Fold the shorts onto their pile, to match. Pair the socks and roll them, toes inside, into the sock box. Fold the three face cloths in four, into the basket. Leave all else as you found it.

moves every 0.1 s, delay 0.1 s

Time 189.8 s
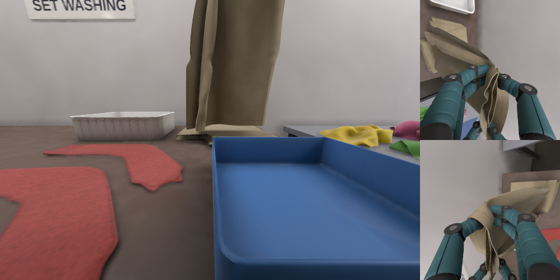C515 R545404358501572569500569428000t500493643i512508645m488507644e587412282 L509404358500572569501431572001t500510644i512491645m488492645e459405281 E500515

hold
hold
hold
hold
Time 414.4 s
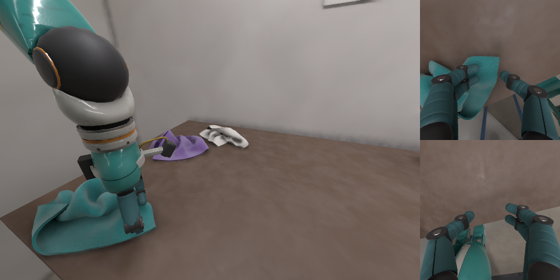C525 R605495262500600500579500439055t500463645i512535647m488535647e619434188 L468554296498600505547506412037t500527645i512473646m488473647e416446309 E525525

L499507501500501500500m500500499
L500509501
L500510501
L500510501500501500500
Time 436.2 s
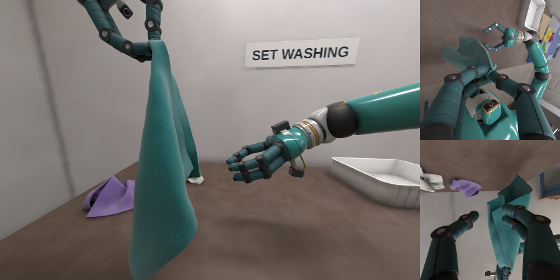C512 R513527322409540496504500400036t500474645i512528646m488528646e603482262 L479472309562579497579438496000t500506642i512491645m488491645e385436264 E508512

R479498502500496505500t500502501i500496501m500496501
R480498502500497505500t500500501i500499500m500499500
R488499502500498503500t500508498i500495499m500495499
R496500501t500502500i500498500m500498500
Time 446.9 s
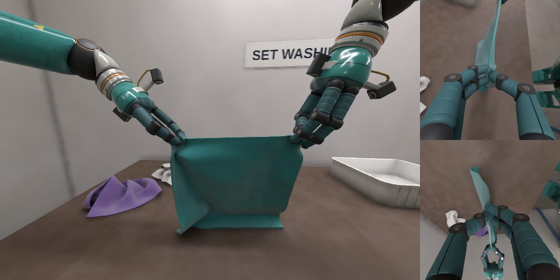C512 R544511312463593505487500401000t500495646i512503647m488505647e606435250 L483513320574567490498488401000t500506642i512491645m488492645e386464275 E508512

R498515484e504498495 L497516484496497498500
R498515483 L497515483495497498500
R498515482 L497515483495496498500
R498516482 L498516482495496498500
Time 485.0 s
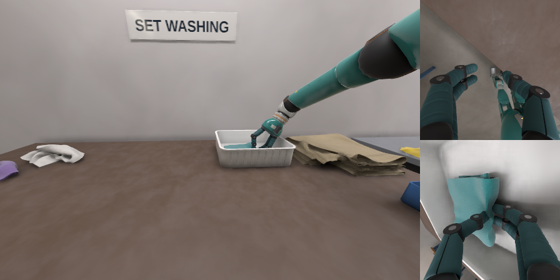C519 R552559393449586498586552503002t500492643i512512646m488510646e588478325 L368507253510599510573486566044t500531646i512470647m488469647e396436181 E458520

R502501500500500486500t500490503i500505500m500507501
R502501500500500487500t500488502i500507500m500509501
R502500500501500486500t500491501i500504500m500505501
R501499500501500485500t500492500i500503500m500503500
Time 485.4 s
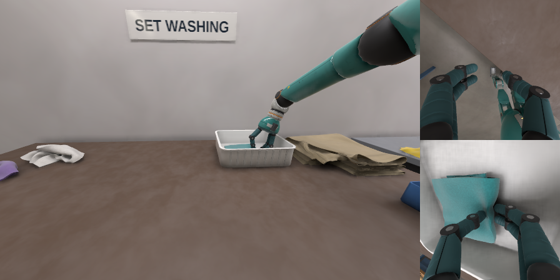C520 R554560393467594499594533503019t500481646i512518647m488518647e586473327 L368508253510599510573486566044t500531646i512470647m488469647e396436181 E458520

R499498500500500485500t500494500e485487505
R499498500500500484500t500496500
R498498500500500484500i500501500m500501500
R499498500501500484500t500499500
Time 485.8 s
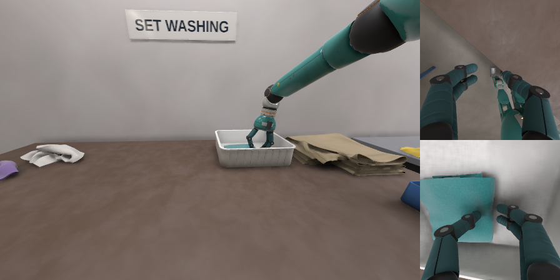C520 R555559393490599499599510503027t500475646i512519647m488519647e579468329 L368507253510599510573486566044t500531646i512470647m488469647e396436181 E458520

R500499499501500484500i500499500m500499500
R499499499500499484500t500505499i500496499m500496499
R500499500500500484500t500501500i500499500m500499500
R500500500500500490500t500505499i500497499m500496499
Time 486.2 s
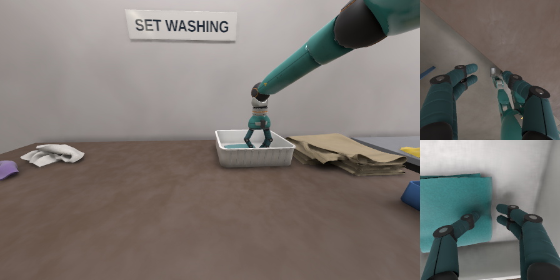C519 R555558393513599500599487503025t500476645i512518646m488518646e571467330 L368507253510599510573486566044t500531646i512470647m488469647e396436181 E458520

R500500500500500496500t500503500i500503500m500503500
hold
hold
hold
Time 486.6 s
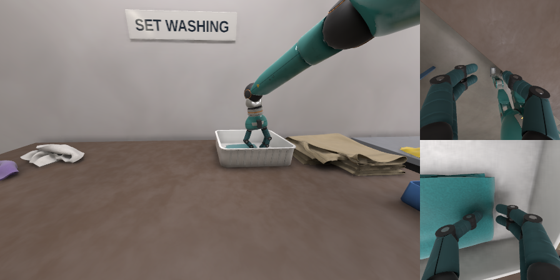C519 R555558393519598500598481503023t500479645i512520646m488520646e569467331 L368507253510599510573486566044t500531646i512470647m488469647e396436181 E458520

R503501500500500498500t500501501
R505501501501500495500t500501500
R506500501501500494500t500500501
R506501500500500494500t500499500
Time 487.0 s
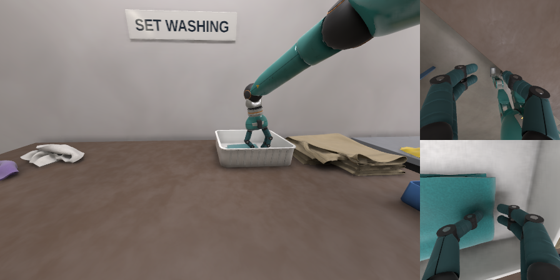C519 R556558393523597501597476503023t500480645i512520646m488521646e568467331 L368507253510599510573486566044t500531646i512470647m488469647e396436181 E458520

R507501500500500494500
R506501500500500494500
R506501500500500494500
R507502501500500494500
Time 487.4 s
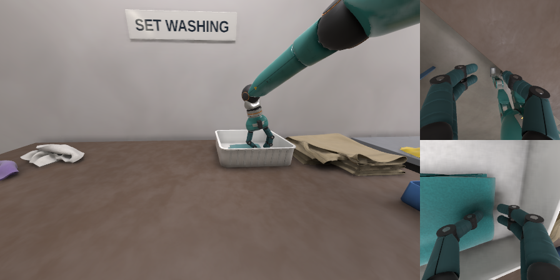C519 R559557393531595501595469503024t500479645i512520646m488521646e566468331 L368507253510599510573486566044t500531646i512470647m488469647e396436181 E458520

R507502500500500494500i500499500m500499500
R506502500500500494500
R504501500t500499501
hold
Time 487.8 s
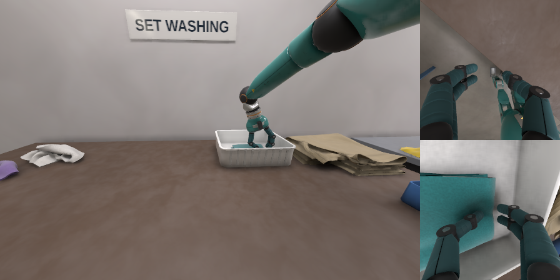C519 R562557393539592501592461503023t500480645i512520646m488520646e564469331 L368507253510599510573486566044t500531646i512470647m488469647e396436181 E458520

hold
R501502500
Rt500497501i500501500m500501500
R500499500
R500494500t500495501i500502500m500502500
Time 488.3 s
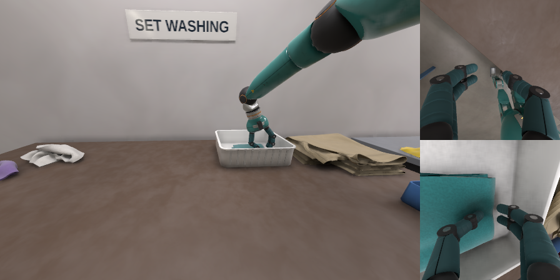C519 R562557393539592501592461503023t500480645i512520646m488520646e564468331 L368507253510599510573486566044t500531646i512470647m488469647e396436181 E458520

R499488501t500494501
R497483501t500494500i500503500m500502500
R495480501t500497500i500502500m500502500
R495480501i500503500m500503500
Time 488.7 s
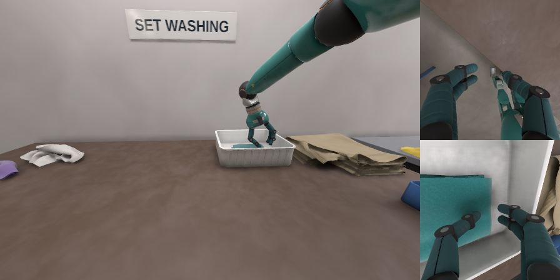C520 R561550393539592501592461503031t500474646i512523646m488522646e565464331 L368507253510599510573486566044t500531646i512470647m488469647e396436181 E458520

R494480503500500504500
R492481503500500509500t500499499i500503500m500503500
R489480503499500511500
R486479504499500511500t500498499i500503500m500503500
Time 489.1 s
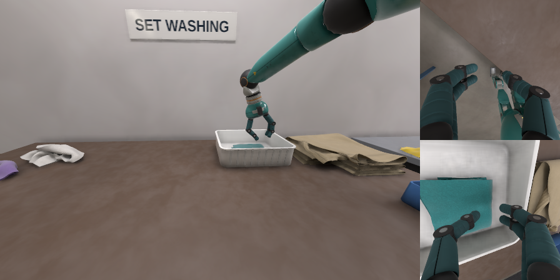C520 R557542395529596501596471503035t500473645i512525646m488525646e568459330 L368507253510599510573486566044t500531646i512470647m488469647e396436181 E458520

R484479505500500510500t500498500
R483481504500500510500t500498500i500503500m500503500
R484483504499500511500
R487484504499500511500t500497500i500503500m500503500
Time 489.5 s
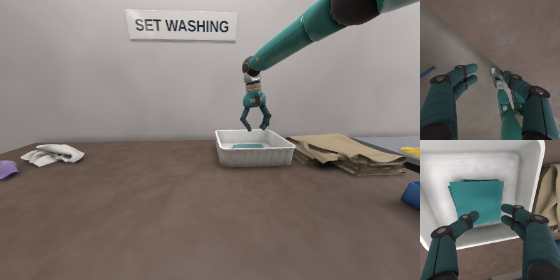C519 R550533396514599500599486503040t500471645i512528647m488528647e570457330 L368507253510599510573486566044t500531646i512470647m488469647e396436181 E458520

R490488502500500511500i500502500
R493492502500500510500
R497497501500500507500
hold
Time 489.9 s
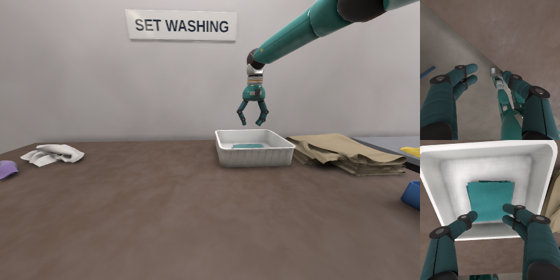C519 R546530397500600500600500503044t500469645i512530647m488530647e573456329 L368507253510599510573486566044t500531646i512470647m488469647e396436181 E458520

hold
hold
R497504498500500497500t500501500i500499500m500499500
R493508496500501494500t500506499i500495499m500495499
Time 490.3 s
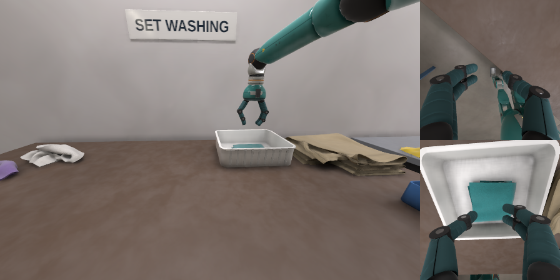C519 R546530397501600500600499503044t500469645i512530647m488530647e573456329 L368507253510599510573486566044t500531646i512470647m488469647e396436181 E458520

R488514494500501493500t500502500i500498500m500498500e484501502
R485519492500501494500t500508499i500493499m500493499e483502503
R482523491500501494500t500501501i500498501m500498501
R481528490500501493500t500504499i500497499m500496499
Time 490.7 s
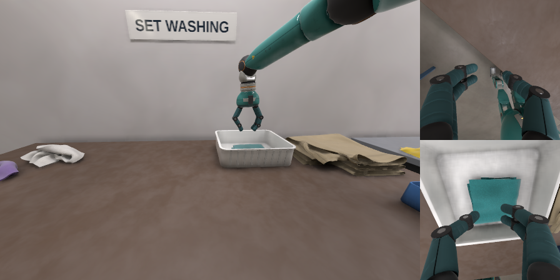C519 R540538394511599500599489501033t500475645i512525646m488525646e566458330 L368508253510599510573486566044t500531646i512470647m488469647e396436182 E458520

R481527491500501494500t500500501i500499501m500499501
R483526491500500494500t500505499i500496499m500496499
R488525493500500493500t500501501i500499501m500499501
R491522495500501494500t500505499i500496499m500496499
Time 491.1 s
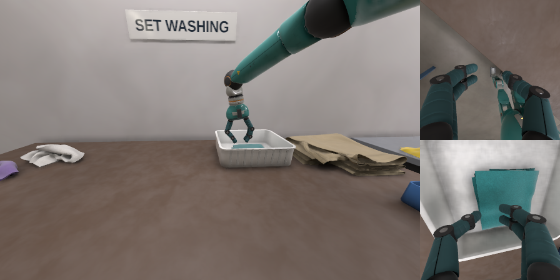C519 R533549390521598500598479501028t500477645i512522646m488522646e557464331 L368507253510599510573486566044t500531646i512470647m488469647e396436181 E458520

R496520498500501496500t500499500i500501500m500501500
R499518500500500497500t500499500i500501500m500501500
R500516500i500501501m500501501
R499514500500500499500
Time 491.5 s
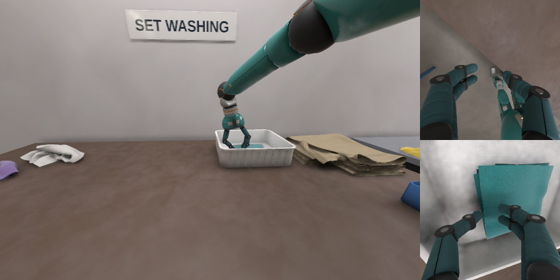C520 R532557390525597500597475500028t500477645i512523646m488523646e551470331 L368507253510599510573486566044t500531646i512470647m488469647e396436181 E458520

R500512500500500498500
R500508500t500499501
R500504500501500499500
R500503500
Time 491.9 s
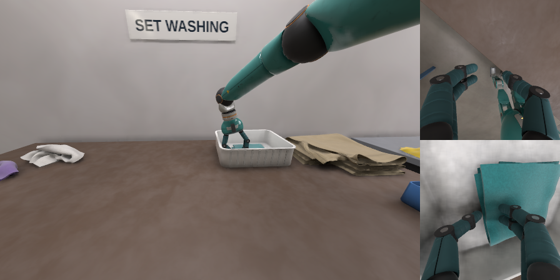C519 R532560390528596500596472500029t500477645i512523647m488523647e549473331 L368507253510599510573486566044t500531646i512470647m488469647e396436181 E458520

hold
hold
R502501500499500507500t500501500i500498499m500498499
R503499500499500512500t500502500i500496499m500496499
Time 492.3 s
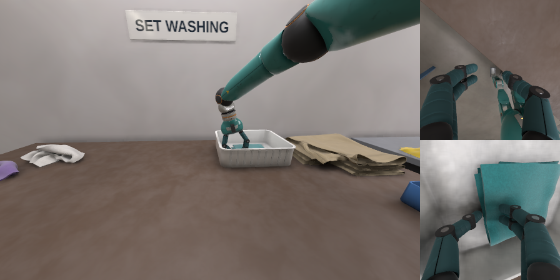C519 R532560390524597500597476500029t500477645i512523647m488523647e552472331 L368508253510599510573486566044t500531646i512470647m488469647e396436182 E458520

R504499500500500510500t500504499
R503500500t500507498i500494499m500494499
R502501500t500510496i500492498m500492498
R502501500t500509497i500492498m500492498
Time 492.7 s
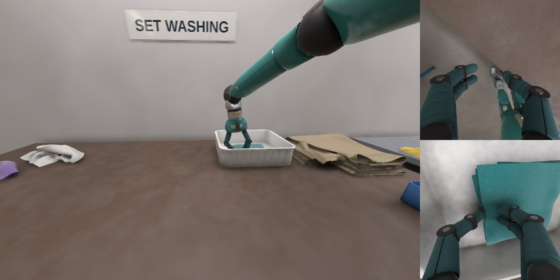C519 R533560390516599500599484500018t500483644i512518646m488519646e557470331 L368507253510599510573486566044t500531646i512470647m488469647e396436181 E458520

R502501500t500507498
R502501500i500495499m500495499
R502501499t500503500i500495499m500495499
R503501499
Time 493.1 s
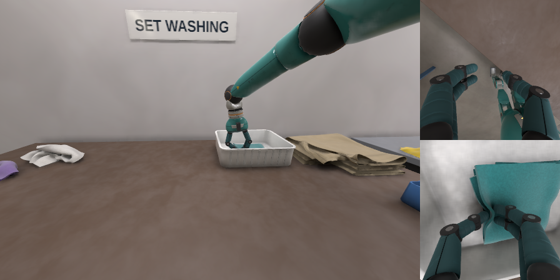C519 R534560390516599500599484500006t500490642i512513645m488513644e558469331 L368507253510599510573486566044t500531646i512470647m488469647e396436181 E458520

R503501500t500503500
R504501500i500496500m500497500
R504501500t500503500m500497500
Rt500503499i500496499
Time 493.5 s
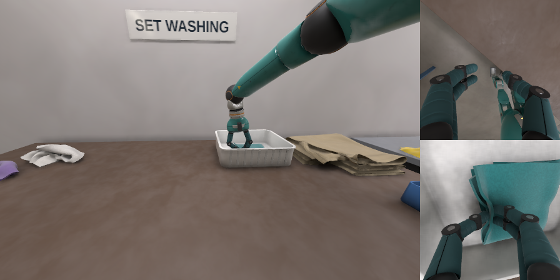C519 R535559390516599500599484500003t500491642i512511645m488511644e559469331 L368507253510599510573486566044t500531646i512470647m488469647e396436181 E458520

R502501500t500504499i500496499m500496499
Rt500505499i500495499m500496499
R502501500
Rm500496499
Rt500505498i500495498m500495499
hold
R502500500t500506498
R505494501500500502500m500495498
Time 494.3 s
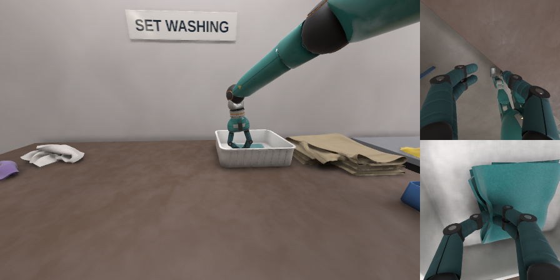C519 R535559390516599500599484500001t500491643i512510645m488510645e559469331 L368507253510599510573486566044t500531646i512470647m488469647e396436181 E458520

R508488502500499504500i500494498
R508484502500499505500
R508482502500500506500m500494498
R508482502500500506500
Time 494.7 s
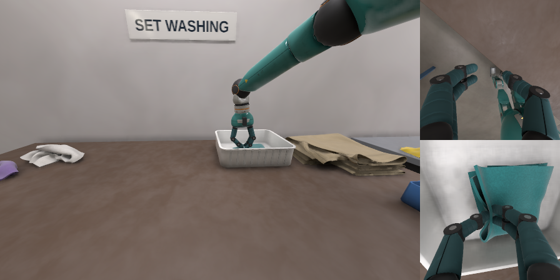C520 R538553391509600500600491501001t500491644i512510645m488510645e566464331 L368507253510599510573486566044t500531646i512470647m488469647e396436181 E458520

R508483502500499505500
R508483502499499505500t500507497
R507484502499500505500
R505490502500500503500
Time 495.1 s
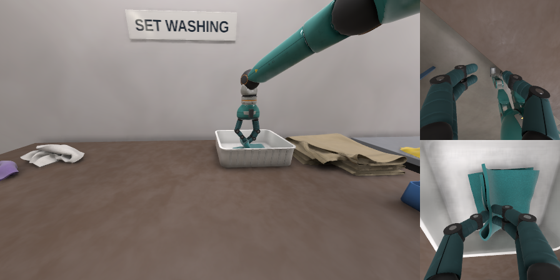C520 R542546392501600500600499501001t500491644i512509645m488510646e573460329 L368507253510599510573486566044t500531646i512470647m488469647e396436181 E458520

hold
hold
hold
R500497500
R500492500
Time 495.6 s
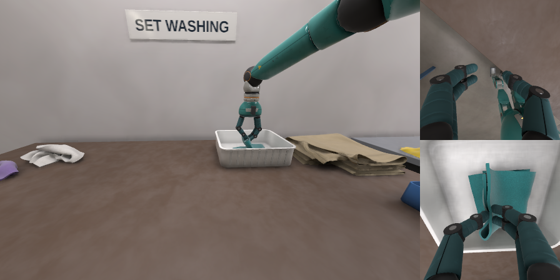C520 R542545392500600500600500502001t500491644i512509645m488510646e574460329 L368507253510599510573486566044t500531646i512470647m488469647e396436181 E458520

R500486500500499500500
R499481500
R499475500
R499472500
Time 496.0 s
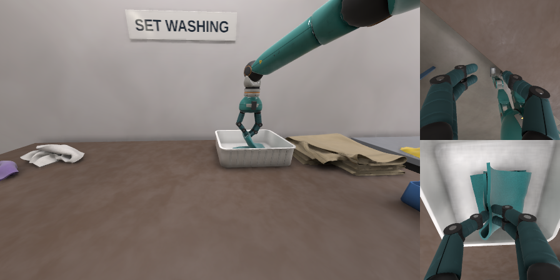C520 R542538392500600500600500502001t500491644i512509645m488510646e575456328 L368507253510599510573486566044t500531646i512470647m488469647e396436181 E458520

R499471500e502485496
R499471500500499500500e501485497
R499472500e501488497
R499474500
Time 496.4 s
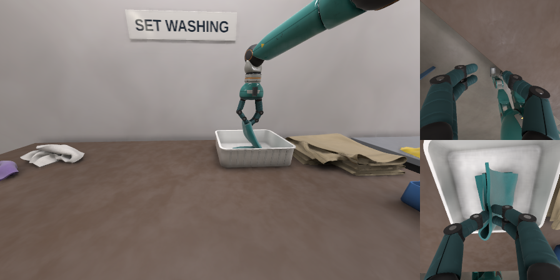C519 R542525392500600500600500503001t500491644i512509645m488510646e576450327 L368507253510599510573486566044t500531646i512470647m488469647e396436181 E458520

R498474500
R497477500
R495475500
R494474500
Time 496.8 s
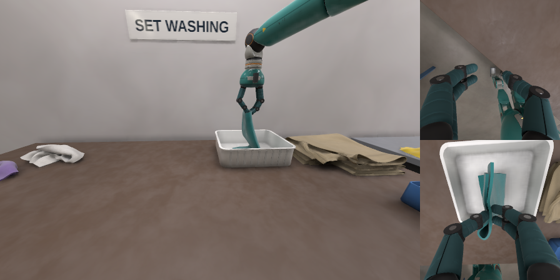C520 R541514392500600500600500503001t500491644i512509645m488510646e576447326 L368507253510599510573486566044t500531646i512470647m488469647e396436181 E458520

R494474500
R493475500
R492476500
R492477500
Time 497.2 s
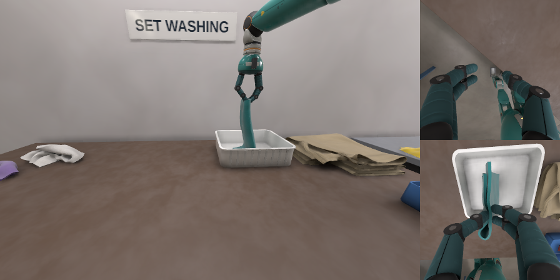C520 R538503392500600500600500503001t500491644i512509645m488510646e573443326 L368507253510599510573486566044t500531646i512470647m488469647e396436181 E458520

R494480500
R495483500
R496489500
R497493500
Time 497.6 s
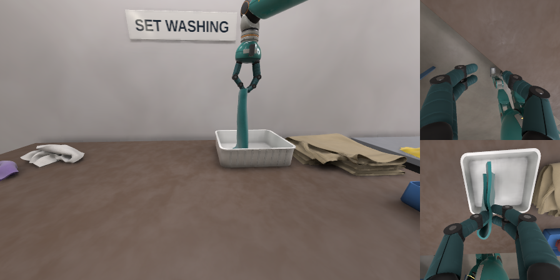C519 R535495391500600500600500503001t500491644i512509645m488510646e570441326 L368507253510599510573486566044t500531646i512470647m488469647e396436181 E458520

hold
hold
hold
R500500500
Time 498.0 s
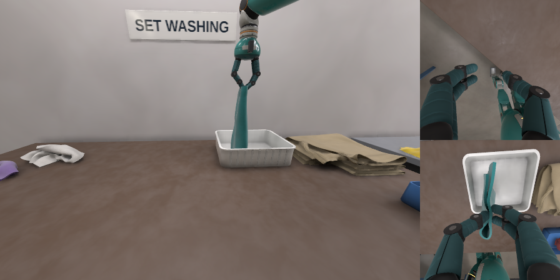C520 R535494391500600500600500503001t500491644i512509645m488510646e570441326 L368507253510599510573486566044t500531646i512470647m488469647e396436181 E458520

hold
hold
hold
hold
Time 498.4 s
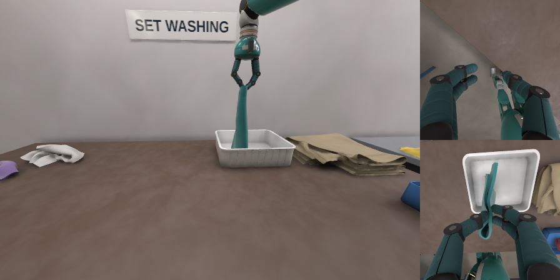C520 R534494391500600500600500503001t500491644i512509645m488510646e570441326 L368507253510599510573486566044t500531646i512470647m488469647e396436181 E458520

hold
hold
hold
hold
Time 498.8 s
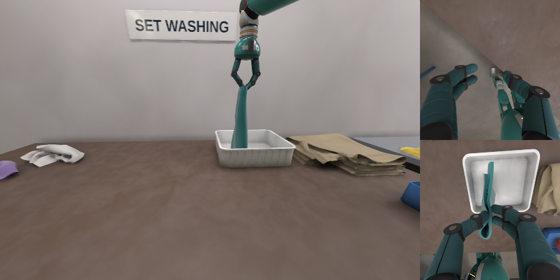C520 R534494391500600500600500503001t500491644i512509645m488510646e570441326 L368507253510599510573486566044t500531646i512470647m488469647e396436181 E458520

hold
hold
hold
hold
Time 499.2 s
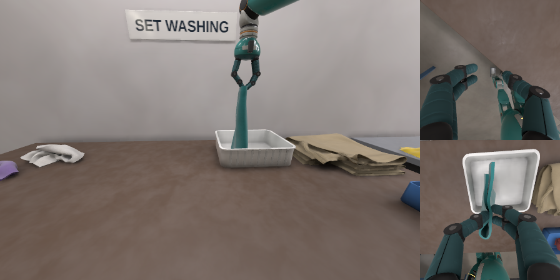C520 R534494391500600500600500503001t500491644i512509645m488510646e570441326 L368507253510599510573486566044t500531646i512470647m488469647e396436181 E458520

hold
R494500500
R488500501
R481500502
R477500502
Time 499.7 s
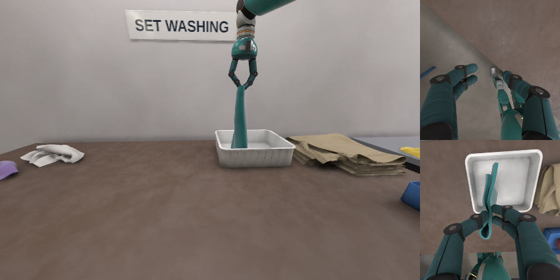C520 R530494392500600500600500503001t500491644i512509645m488510646e565442326 L368507253510599510573486566044t500531646i512470647m488469647e396436181 E458520

R479501502
R485502501
R495505501
R504508501
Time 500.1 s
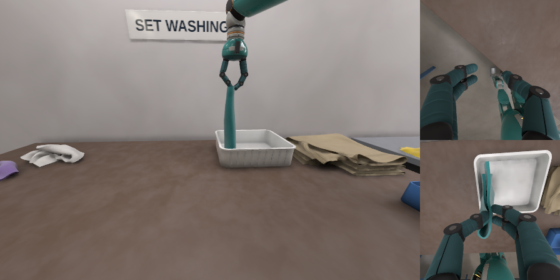C520 R523495392500600500600500503001t500491644i512509645m488510646e559443327 L368507253510599510573486566044t500531646i512470647m488469647e396436181 E458520

R511512500
R513513500
R514512501e512500499
R515510501
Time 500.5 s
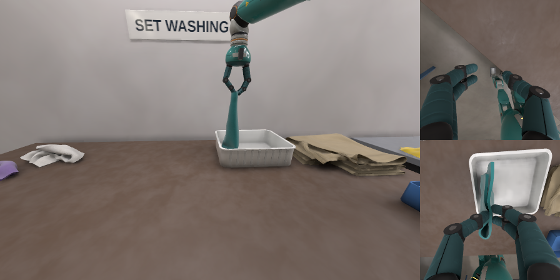C520 R529500393500600500600500503001t500491644i512509645m488510646e564444327 L368507253510599510573486566044t500531646i512470647m488469647e396436181 E458520

R516509500
R518509500
R518509501
R518509501
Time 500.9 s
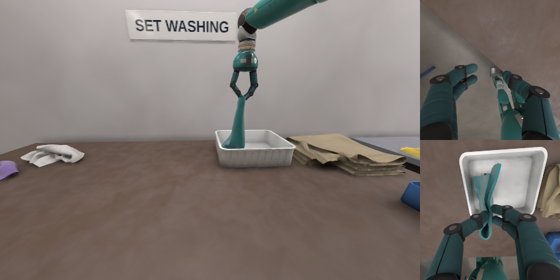C520 R536504393500600500600500503001t500491644i512509645m488510646e571445326 L368508253510599510573486566044t500531646i512470647m488469647e396436181 E458520

R519511501
R520513501
R521515501
R521516501
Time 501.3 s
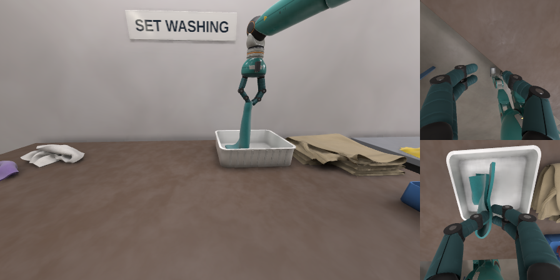C520 R545510393500600500600500503001t500491644i512509645m488510646e577446326 L368508253510599510573486566044t500531646i512470647m488469647e396436181 E458520

R521517500
R521517500
R520517501
R519516501
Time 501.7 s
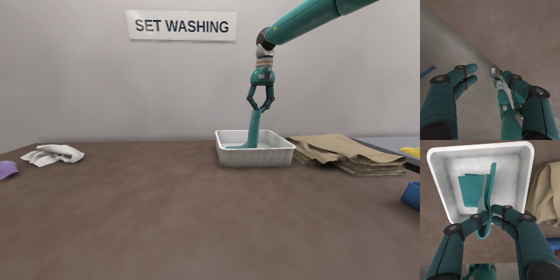C519 R554517393500600500600500503001t500491644i512509645m488510646e582449325 L368508253510599510573486566044t500531646i512470647m488469647e396436181 E458520

R518515501
R519515501
R520515501
R520516501
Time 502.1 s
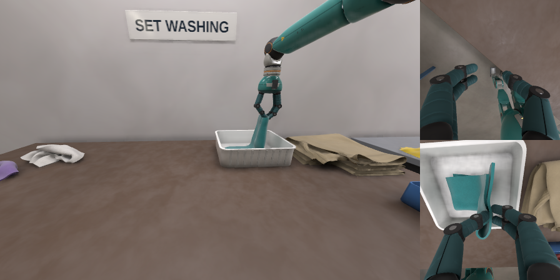C520 R562524394500600500600500503001t500491644i512509645m488510646e586451324 L368508253510599510573486566044t500531646i512470647m488469647e396436181 E458520

R520516501
R519515500
R516513500
R513511501
